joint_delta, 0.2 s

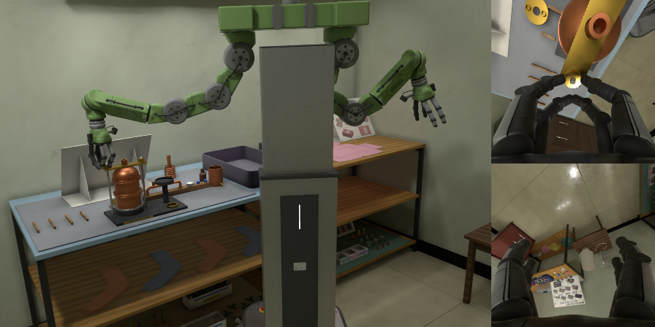R joints 87 -34 79 91 113 157 22, 104 -568 1134, 3 -34 -94, 100 8 0, 126, tips 18 -74 147, 18 74 147, -18 74 147, -18 -74 147. L joints 97 32 30 45 129 136 88, 15 750 1018, 0 -1 -100, -55 -83 0, 19, tips 19 17 146, 18 -18 146, -18 -6 145, -18 4 146. Torso joints 823. Base. Camera -1645 190 1454, 96 0 -26, -1 -100 -4

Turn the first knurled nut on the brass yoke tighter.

R500501499499500500500500t500500500i500500500m500500500r500500500 L499493507502503496464485t499477489i500534482m500531479r500467477 B500500500
